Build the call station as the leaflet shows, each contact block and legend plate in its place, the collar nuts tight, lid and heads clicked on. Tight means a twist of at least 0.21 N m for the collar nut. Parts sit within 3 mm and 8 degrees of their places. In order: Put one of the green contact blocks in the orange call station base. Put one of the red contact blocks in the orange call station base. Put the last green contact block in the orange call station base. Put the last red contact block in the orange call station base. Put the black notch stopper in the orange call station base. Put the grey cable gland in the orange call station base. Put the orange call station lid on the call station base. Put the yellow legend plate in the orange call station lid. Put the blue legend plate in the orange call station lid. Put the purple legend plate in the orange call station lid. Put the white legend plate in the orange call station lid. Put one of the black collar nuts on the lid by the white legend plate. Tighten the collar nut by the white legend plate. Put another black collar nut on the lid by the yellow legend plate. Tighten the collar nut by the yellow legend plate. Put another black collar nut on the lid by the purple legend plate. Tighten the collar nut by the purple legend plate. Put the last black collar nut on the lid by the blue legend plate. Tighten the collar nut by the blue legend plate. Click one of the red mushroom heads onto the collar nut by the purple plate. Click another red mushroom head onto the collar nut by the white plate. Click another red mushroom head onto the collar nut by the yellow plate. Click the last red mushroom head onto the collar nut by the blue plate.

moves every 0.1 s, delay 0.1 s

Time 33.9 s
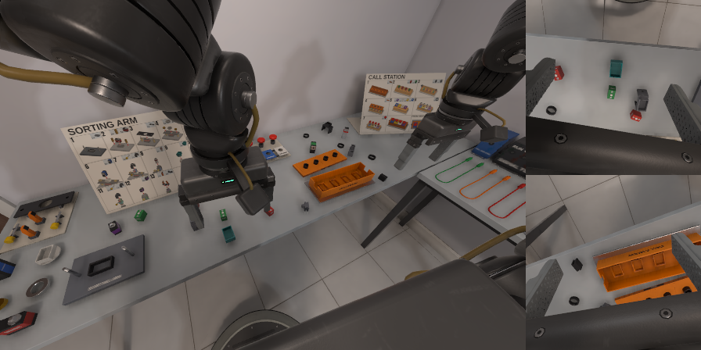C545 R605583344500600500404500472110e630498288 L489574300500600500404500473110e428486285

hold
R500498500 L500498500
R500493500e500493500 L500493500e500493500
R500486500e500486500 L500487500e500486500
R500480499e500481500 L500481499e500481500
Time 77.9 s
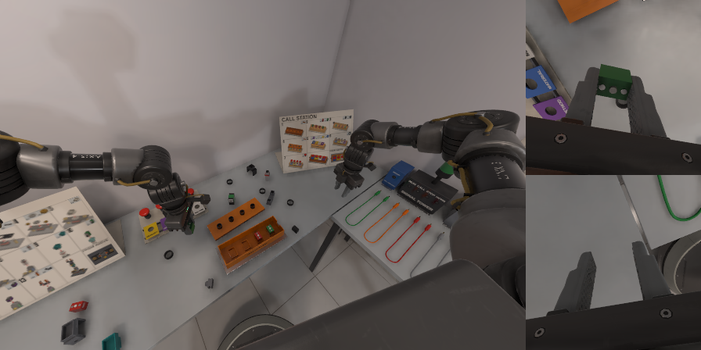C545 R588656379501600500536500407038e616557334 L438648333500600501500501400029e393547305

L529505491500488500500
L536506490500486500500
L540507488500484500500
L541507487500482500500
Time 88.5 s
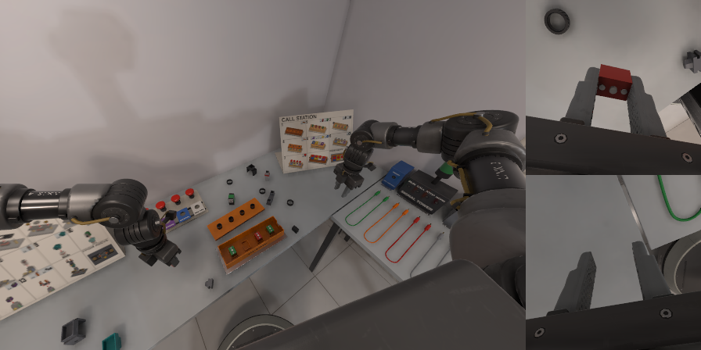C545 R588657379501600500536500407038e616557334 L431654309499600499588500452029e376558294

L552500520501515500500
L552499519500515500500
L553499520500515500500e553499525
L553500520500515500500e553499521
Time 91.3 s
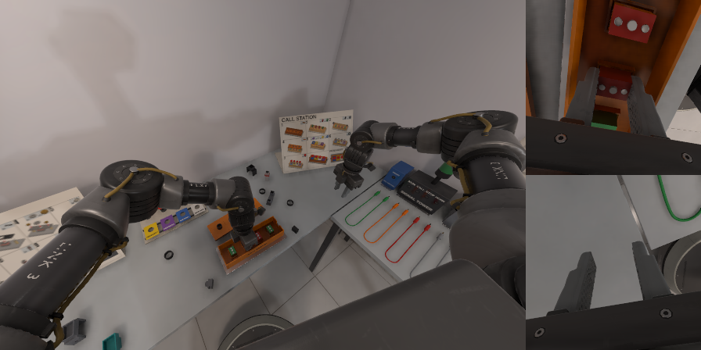C545 R588657379500600500536500407038e616557334 L485673329500600500551500414029e435573314

L500500500
hold
hold
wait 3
R500500500500500500490 L500500500500500500510
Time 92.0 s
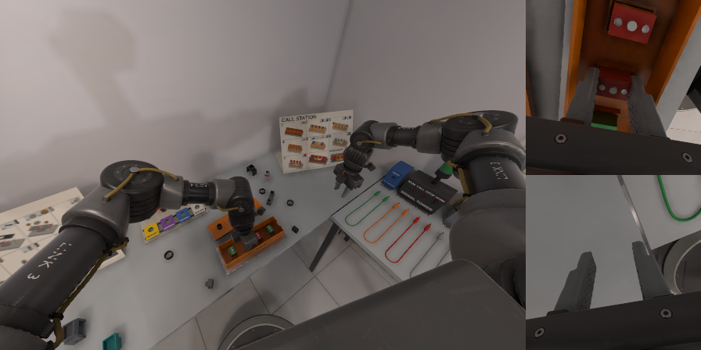C545 R588657379500600500536500407038e616557334 L485673329500600500551500414029e435573314

L500500500500500500509
hold
hold
R497499498500502500500 L500496499
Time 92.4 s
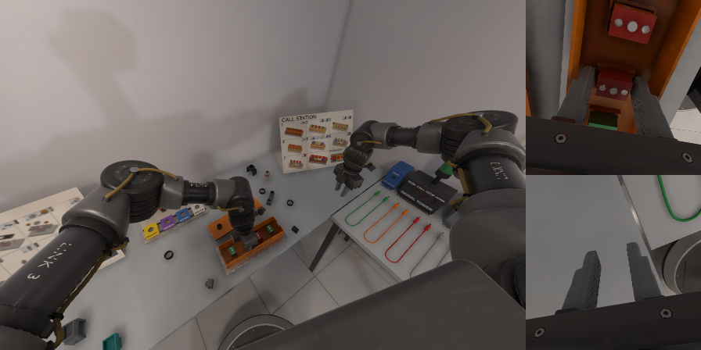C545 R588657379500600500536500407028e616557334 L485673329500600500551500414038e435573314

R489499492500507500500 L500485499
R478500485500514500500 L498473499
R468500479500521500500 L491463496
R461500474500526500500 L480462492
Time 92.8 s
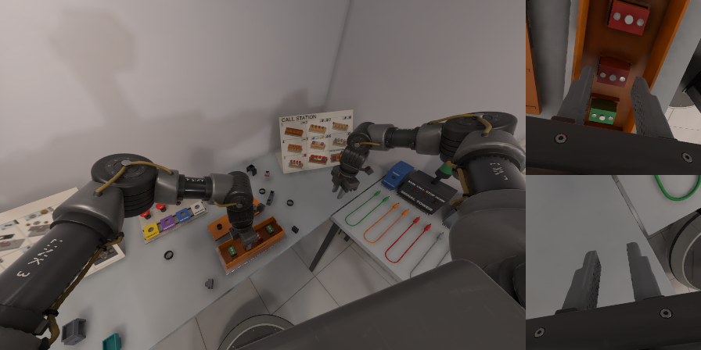C545 R584657376500600500526500403028e616558334 L485667328500600500551500414038e434569314

R457499471500528500500 L464474486
R455499470500530500500e484504510 L451488481
R455500471500530500500 L446495478500500500500
R456500471499530501500 L446497477
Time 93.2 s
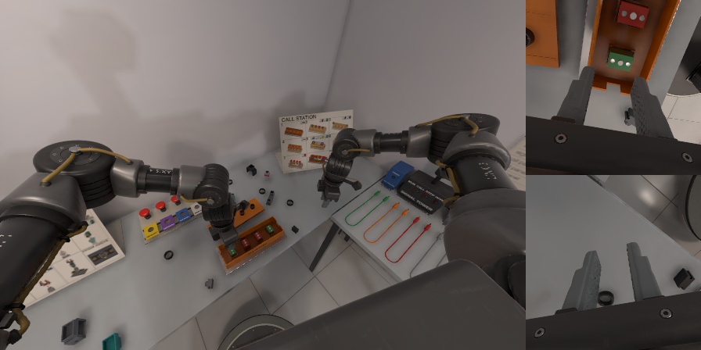C545 R564657364501600501481501402028e612560337 L469656323500600501551500414038e418560314

R456500470499530501500 L446496477
R457501471500529500500 L447496478
R458505472500528500500e467509514 L447496478e450491474
R463510475500525501500e469511511 L446496478
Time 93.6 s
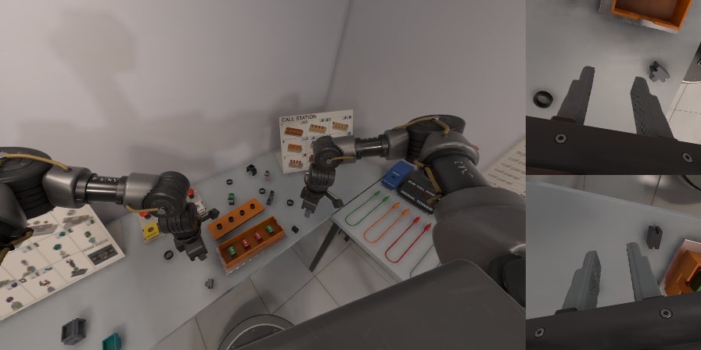C545 R546657352501600500443501418028e601563342 L447654314500600501551501414038e396558307

R473515482500518501500 L446496477
R485516489500511500500 L448496477
R495510496 L450496479
L455496481
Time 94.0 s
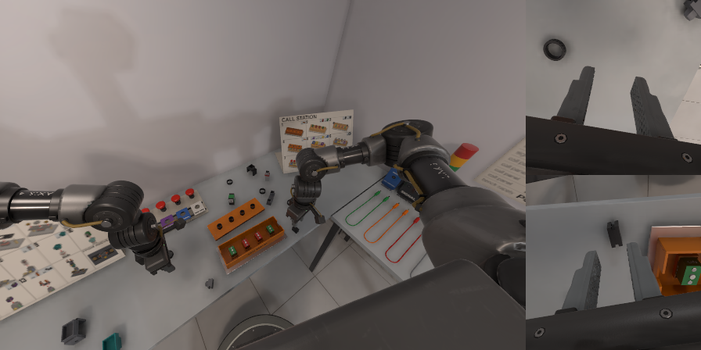C545 R536663346501600500426501433028e591568346 L425652305500600501551501414038e376555293

L464497485
L475498489
L488499495
hold
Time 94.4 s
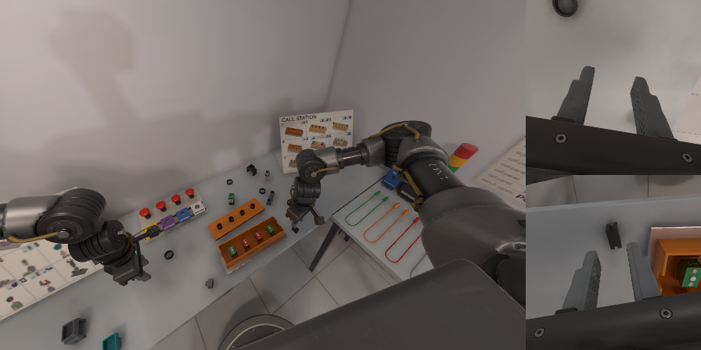C545 R537663346500600500426501433028e591569346 L412651299500600501551501414038e362554280

hold
R500500500
hold
R499506500
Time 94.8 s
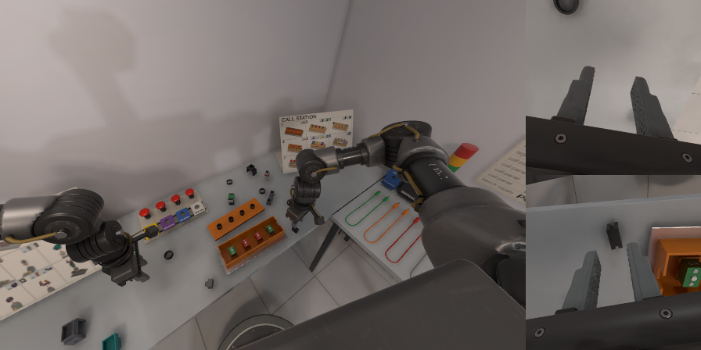C545 R536663346500600500426500433028e591569346 L411651299500600500551500414038e362554279

R500515500499500500500
R500524499
R500528500500500501500
R500525500
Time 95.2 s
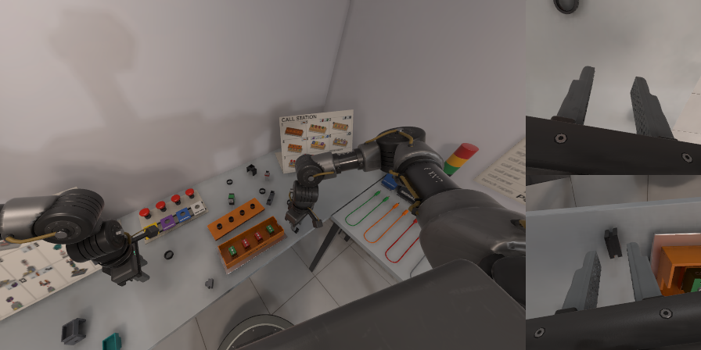C545 R536670345500600499426500433028e590573346 L411651299500600500551500414038e362554279

R500519499
R500511499
hold
hold
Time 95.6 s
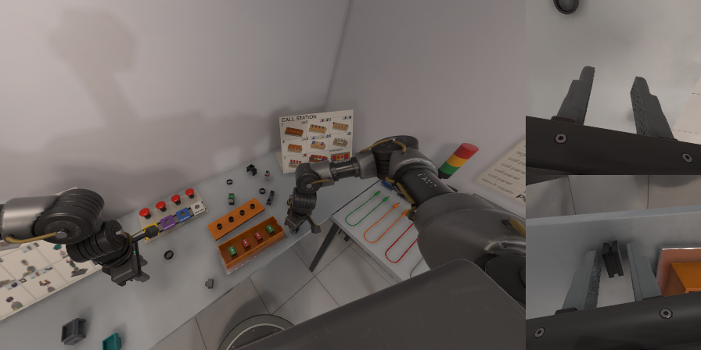C545 R536677345500600500426500433028e590579344 L412651299500600500551500414038e362554279

R500500500
R500500500500500500472
hold
hold
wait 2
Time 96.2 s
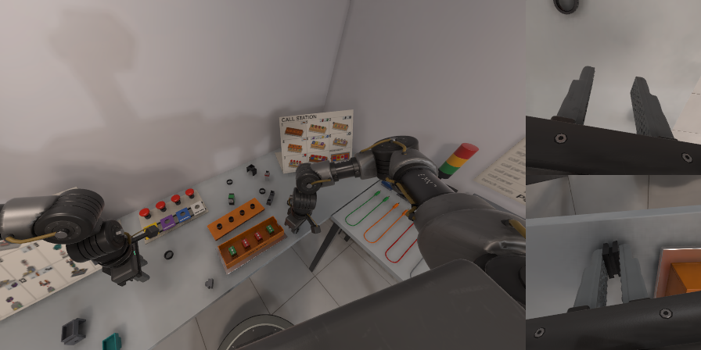C545 R536678345500600500426500433013e590579344 L412651299500600500551500414038e362554279

hold
hold
R500493500
R500483500
R499471500e502479504
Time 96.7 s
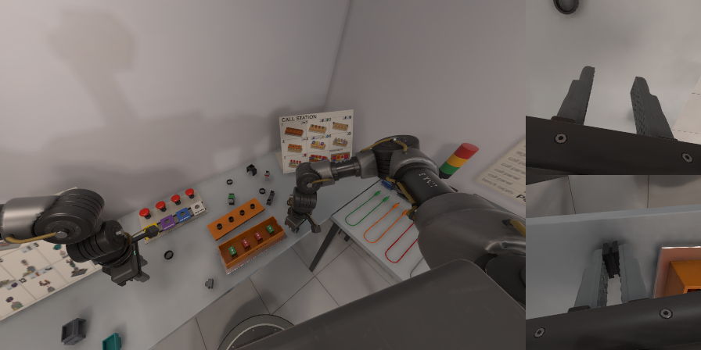C545 R536677345500600500426500433013e590578344 L411651299500600500551500414038e362554279

R498462500500501500500
R490460501500503500500e493471507
R479464502499507500500e479469510
R467477504499511499500e467478511
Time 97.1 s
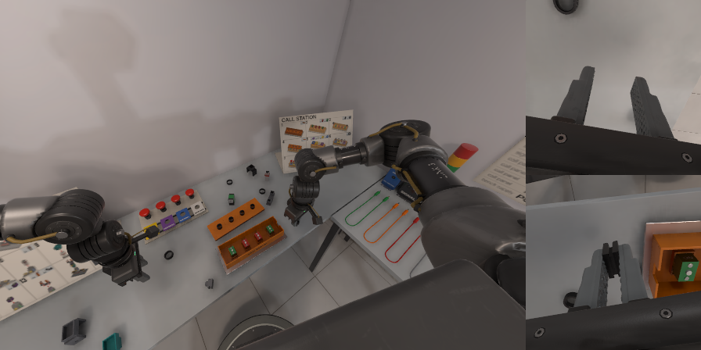C545 R533661346499600500424499435013e590568346 L411651299500600500551500414038e361554279

R460491506500513499500e459493509
R465507504500511499500e464505506
R479517502500507500500
R491519501
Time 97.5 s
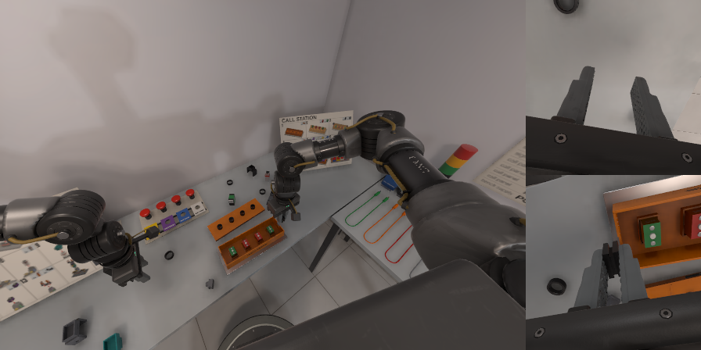C545 R520659348501600499415500448013e576564350 L412652299500600500551500414038e362554279

R498516501
R500511500
hold
hold
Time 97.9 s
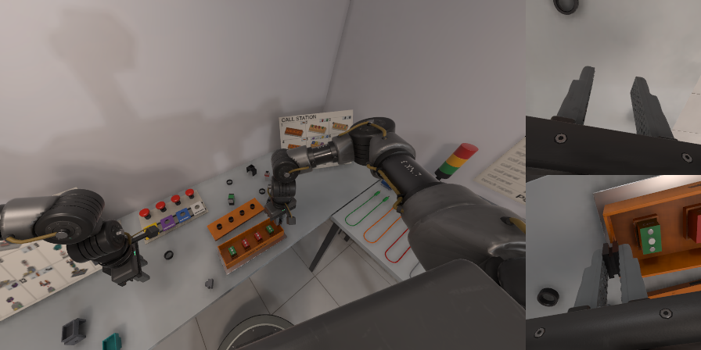C545 R518665348500600500414500449013e572569350 L411651299500600500551501414038e362554279

hold
hold
R500500500
R499500500
R498501500501500500500
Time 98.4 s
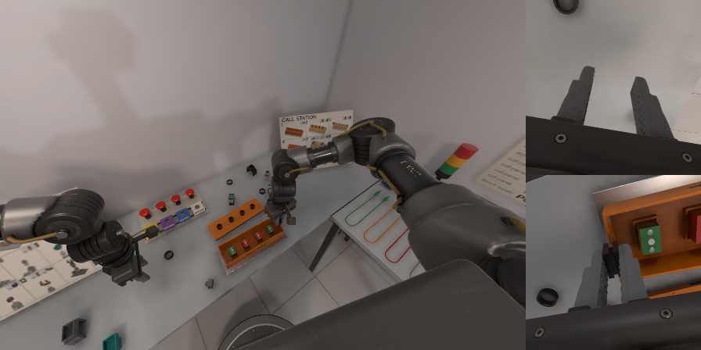C545 R518665348500600500414500449013e572569350 L411652299500600500551500414038e362554279

R499503500
R500505500
R501506500
R500506500
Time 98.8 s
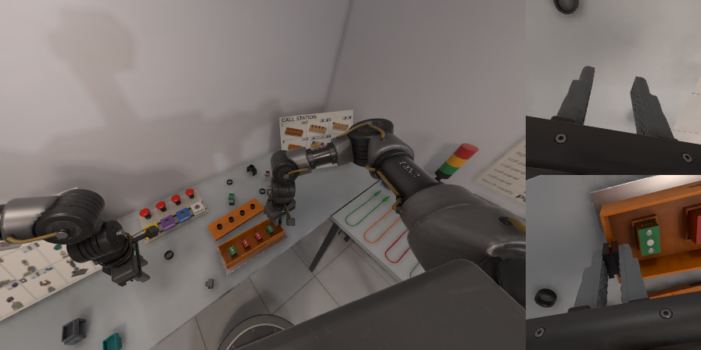C545 R518666348500600500414500449013e572570350 L412652299500600500551500414038e362554279

R500506500
R500505500
R500506500
R500506500
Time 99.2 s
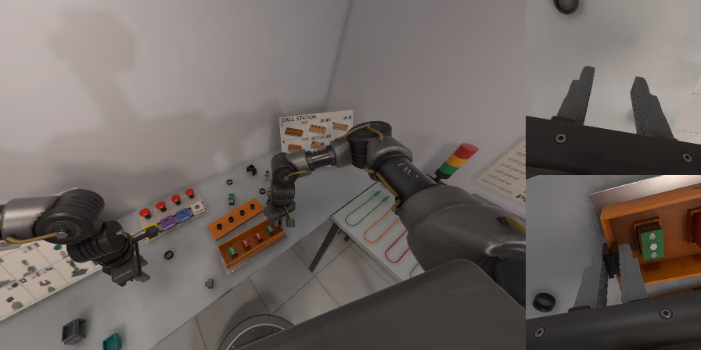C545 R518669348500600500414500449013e572572350 L411652299500600500551500414038e362554279

R500506500
R499505500
R499505500
R499504500
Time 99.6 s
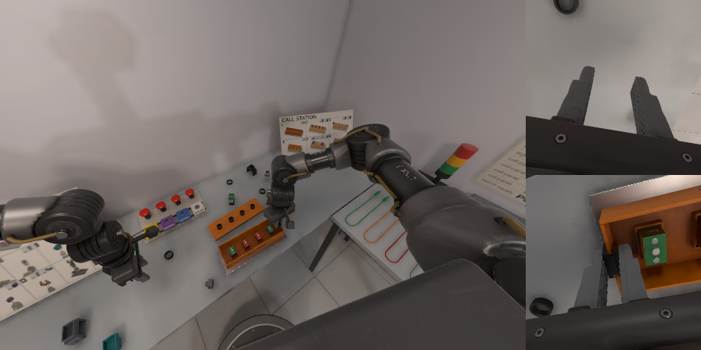C545 R518671348500600500414500449013e571573349 L411652299500600500551500414038e362554279

hold
R500500500
hold
hold
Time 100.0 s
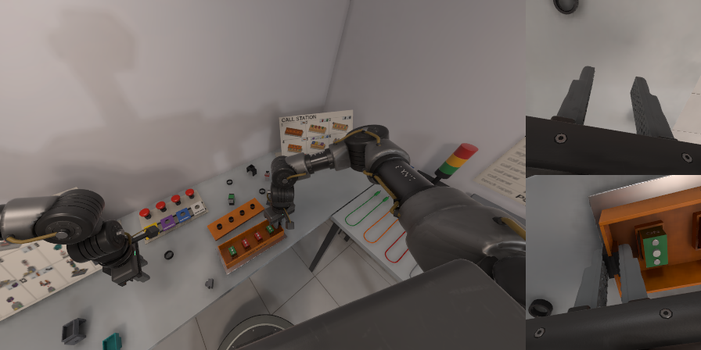C545 R518672348500600500414500449013e571574349 L411652299500600500551500414038e362554279

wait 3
R499500500500500500510
R499500500500500500508
hold
hold
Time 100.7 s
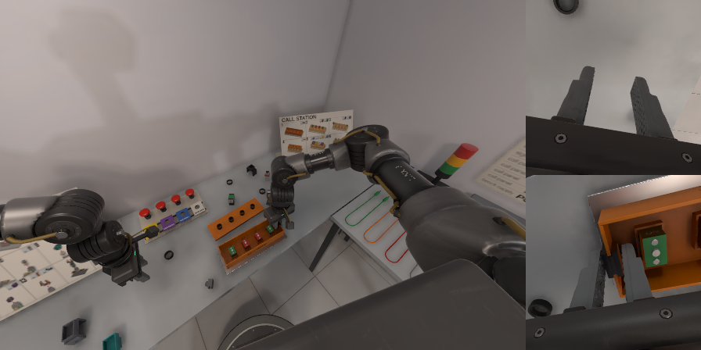C545 R518672348500600500414500449023e571574349 L411652299500600500551500414038e362554279

R500497500 L502500500500498500500
R501486500 L510501499500493500500
R503474501 L519502499500487500500
R510465504 L528503498500481500500
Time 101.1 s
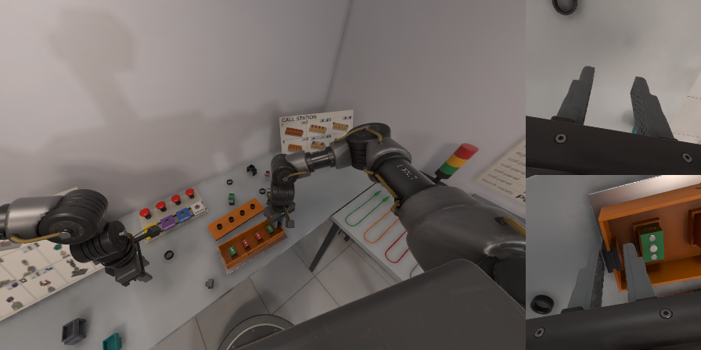C545 R518668348500600501414500449021e572573350 L414652299500600500557500418038e363555280

R521465509 L533504498500477500500
R535476516 L537505498500475500500
R545488521e543487492 L539505498500473500500
R551494524499500500500e545489489 L540505497500472500500
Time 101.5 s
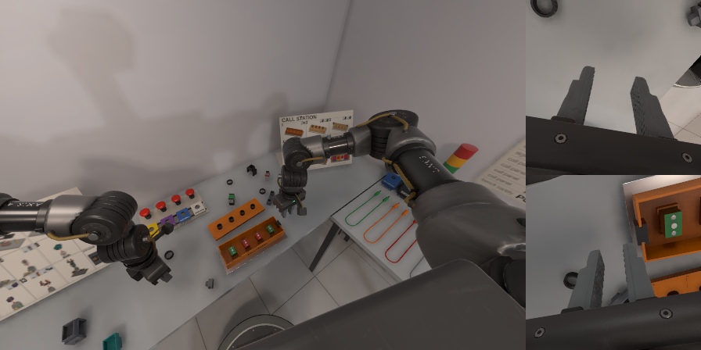C545 R529656353500600501414500449021e582564349 L428654298500600500581500441038e373558291

R551494524e541489488 L539504498500473500500
R551494523 L538505497500473500500e538506526
R548494523 L538507497500473500500e543501526
R547495522 L536510498500474500500e543501523
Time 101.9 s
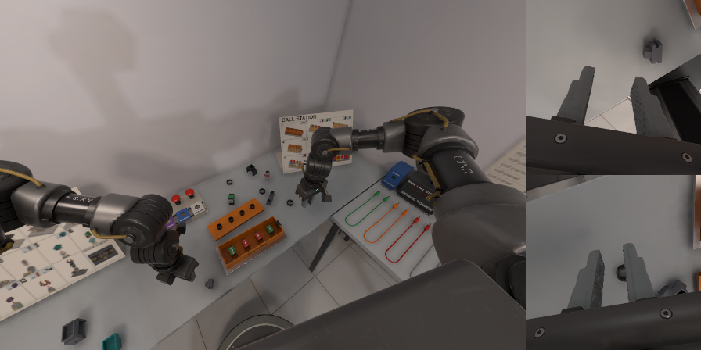C545 R547654361500600500414500449021e599559344 L442656297499600500596500472038e388561302

R543495520 L531513499500477500500e535506517
R534496515 L521517499500484500500
R522497510 L511517498500492500500
R510498505 L504510499501497499500
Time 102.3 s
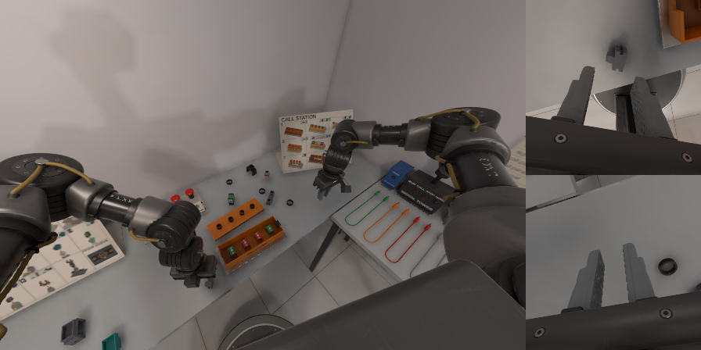C545 R566652370499600500414499449021e609557338 L455662296499600500600501505038e402564309

hold
L500500500500500500500
hold
hold
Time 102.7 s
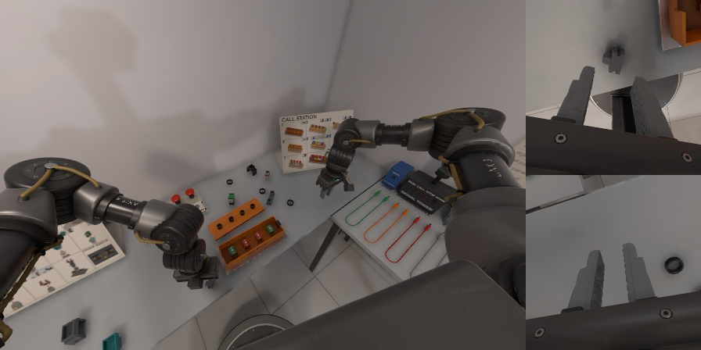C545 R568651370500600500414500449021e612557337 L456663296499600500600501506038e404566309

L499509501
L498519501
L498526500
L498527501
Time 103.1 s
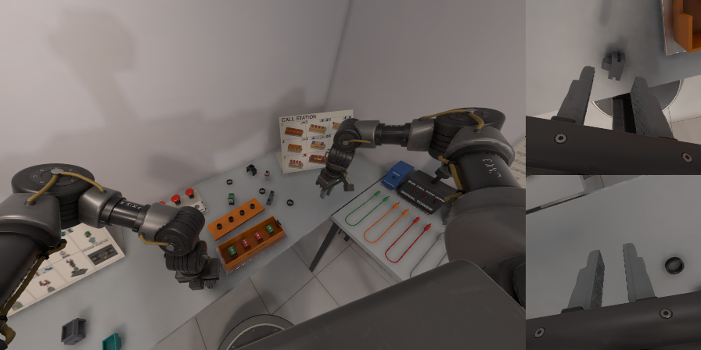C545 R568651370500600500414500449021e611557338 L456668296499600500600501506038e404570309

L499523501
L500517500
L500509499
hold
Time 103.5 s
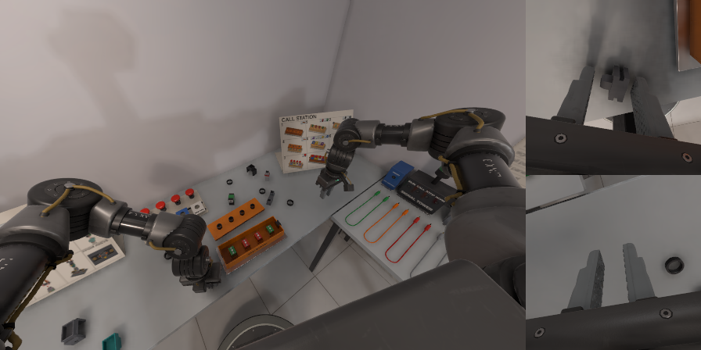C545 R568651370500600500414500449021e611557337 L456677296499600500600501506038e403578307

L500500500
hold
L500500500500500499462
hold
L500500500500500500500
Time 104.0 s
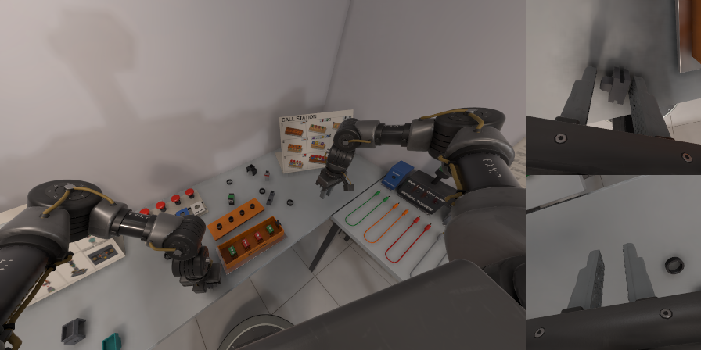C545 R568651370500600500414500449021e611557337 L455677296500600500600500506027e403579306

hold
L500498500
L500488500
L500475500
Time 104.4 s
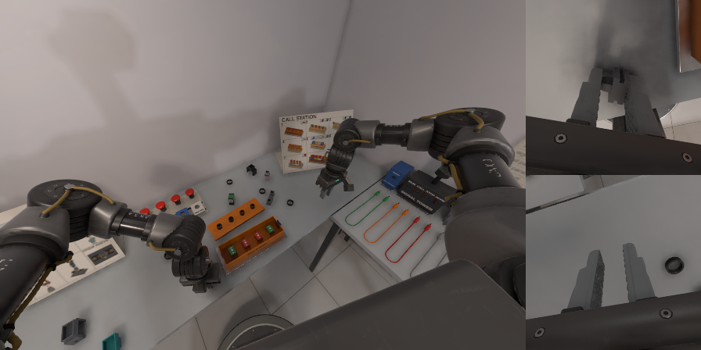C545 R568651370500600500414500449021e611557337 L455677297500600500600500506023e403578306

L500461501500499500500e500466507
L502455503500497500500e502458508
L506461512500492500500e503465506
L509473520499486500500e505476504
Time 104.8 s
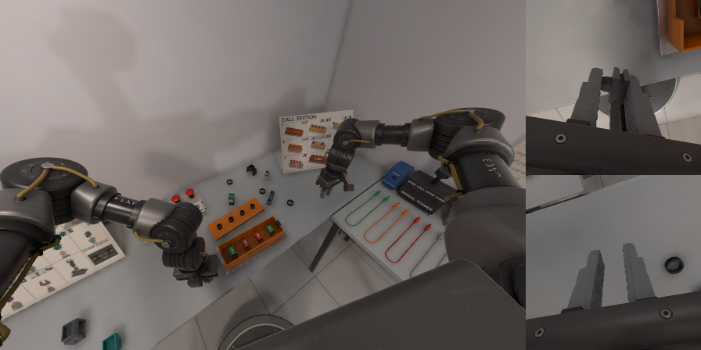C545 R568651370500600500414500449021e611557338 L456661298500600501600500509023e403566309

L511486525499482500500
L511495527500481500500
L511500527501481500500
L511502525501482500500
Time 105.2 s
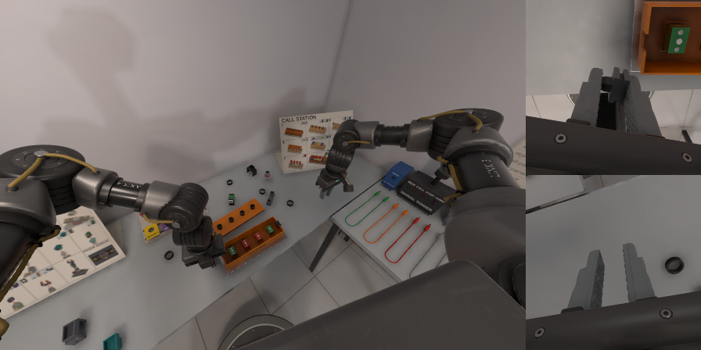C545 R568652370500600500414500449021e611557337 L461657308500600500594500534023e406560310

L509511520500485500500
L506519514500490499500
L503521508501495499500
L500517503501498500500
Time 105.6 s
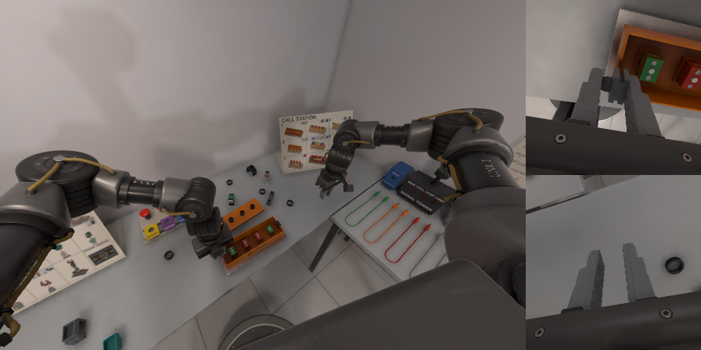C545 R568652370500600500414500449021e611557338 L464662316500600500586500551023e410564311

L500510500
hold
hold
hold
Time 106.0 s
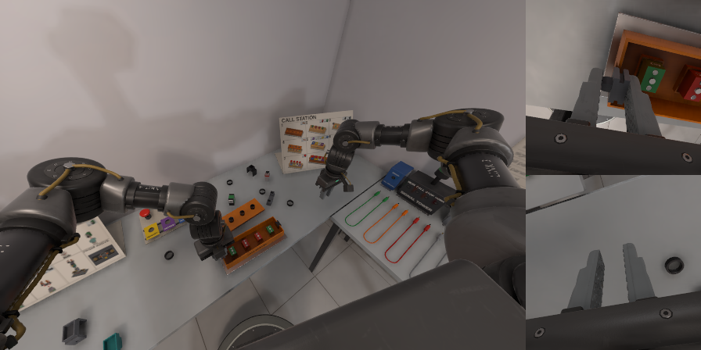C545 R568652370500600500414500449021e611557338 L464666316500600500586500552023e411568311

hold
L499500500
L499501500500501500500
L499502500
hold
L500503500
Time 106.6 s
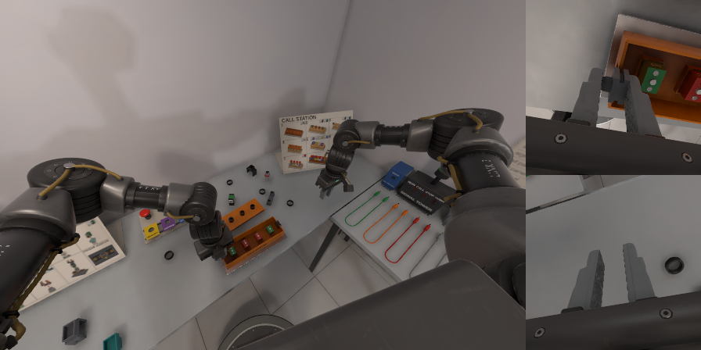C545 R568652370500600500414500449021e611557338 L464666316500600500586500551023e411568311

L500504500
L500505499
L500505500
L500506500
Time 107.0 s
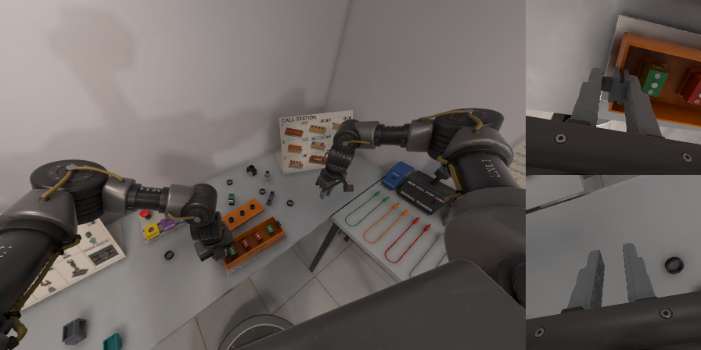C545 R568652370500600500414500449021e611557338 L464668316500600500586500551023e411569311

L500506500
L500505500
L500505500
L500505500
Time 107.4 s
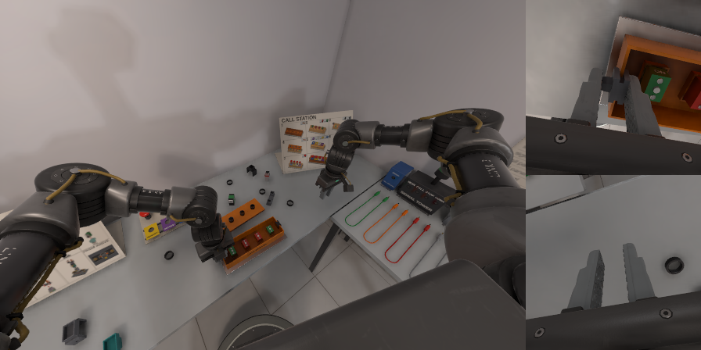C545 R568652370500600500414500449021e611557338 L464670316500600500586500551023e411571311

L500505500
L500505500
L500504500
L500503499
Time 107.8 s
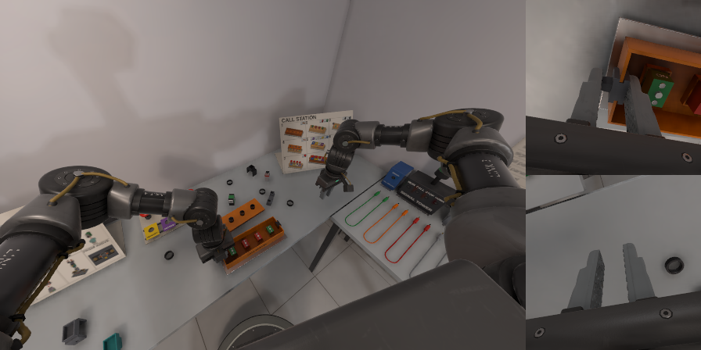C545 R568652370500600500414500449021e611557338 L464672316500600500586500551023e411573310

L500500500
hold
L500500500
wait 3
R500500500500500500540 L500500500500500500510
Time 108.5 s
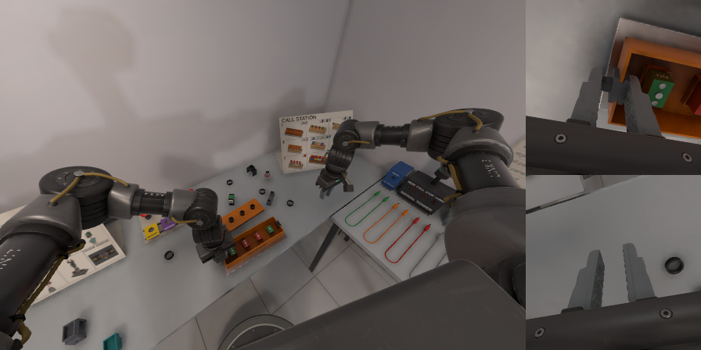C545 R568652370500600500414500449021e611557338 L464672316500600500586500551023e411573310

R500500500500500500540 L500500500499500500508
R500500500500500500540
R500500500500500500540 L500500500500500500500
R500500500500500500540
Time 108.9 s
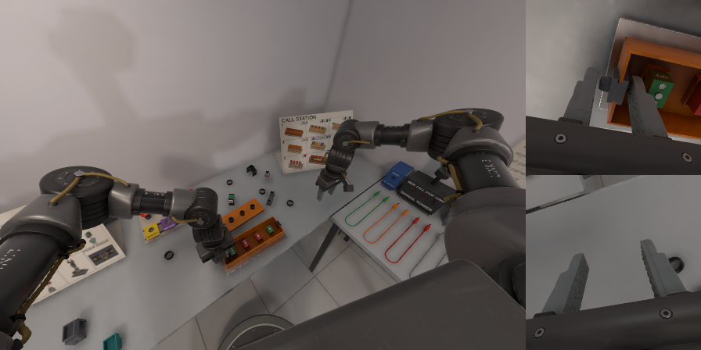C545 R568652370500600500414500449061e611557338 L464672316500600499586500551031e411573310

R500499499500500500528
hold
R500500500
R497500500500499500500 L500497500
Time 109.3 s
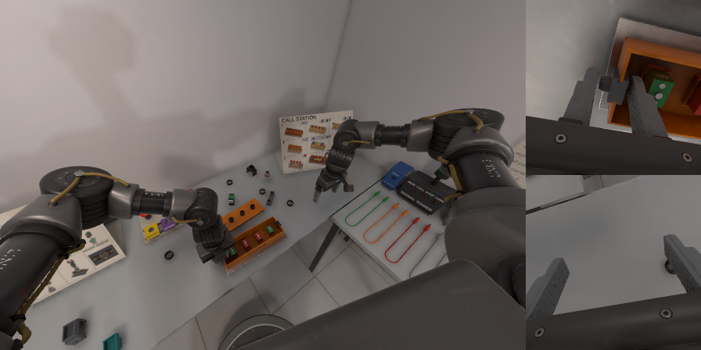C545 R568652370500600500414500449096e611557337 L464672316500600500586500551031e411573310

R487501497500493500500 L500488500
R475501493500486500500 L498477500500501500500
R463502490500479500500 L491467503500505500500
R454503488500475500500 L481466507500510500500
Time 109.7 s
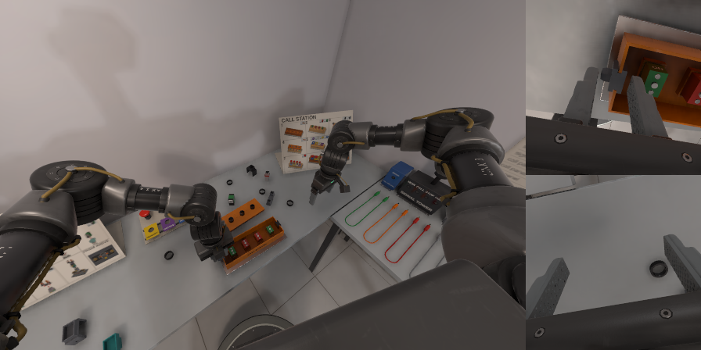C545 R563653369500600500419500441096e608557339 L464667316500600500586500550031e410570311

R449503487500472500500e462501517 L467478512500518500500
R447503486500471500500e458499516 L456492515499524500500
R447503486500470500500e455499515 L450499518499527500500
R447504486500470500500 L449500518500528500500
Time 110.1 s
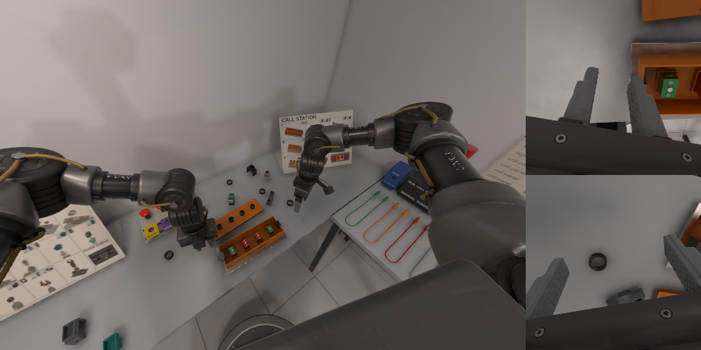C545 R540654364500600500452500412096e593558346 L449658322500600499597500524031e400560308

R448504486500471500500 L451500518500528500500
R447503486500471500500 L451499518500528500500
R447503487500471500500 L450500518500528500500
R447503487500470500500 L450500518501529500500e481489487
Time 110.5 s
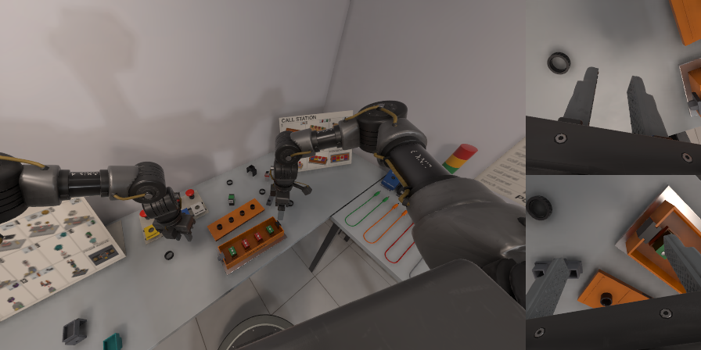C545 R518656358501600500493500400096e573559351 L429658329500600499599500484031e387556302

R447503486500471501500 L451500518500528500500e485487490
R448503486500471501500e448497496 L451499518500528500500e487490490
R451504487500472500500 L451499518500528500500e486499490
R454504489501475500500 L452500518501528501500e490503492
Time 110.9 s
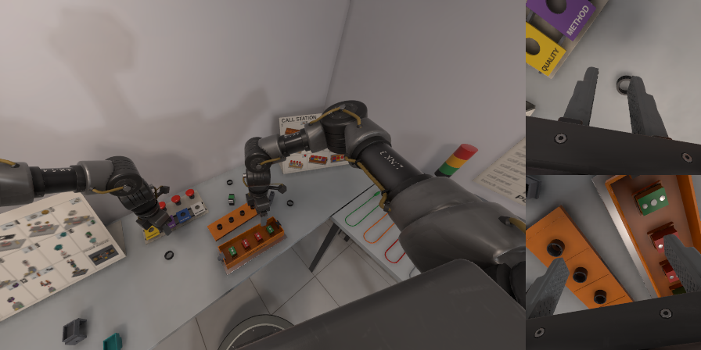C545 R496657353500600499535499406096e552559351 L408658337500600499585499447031e381552297

R464505490500480500500 L454504516501526501500e491508494
R475505493500486501500 L459506515500524501500e496512497
R488503498500493501500 L471510511500517500500
L483512507500511500500
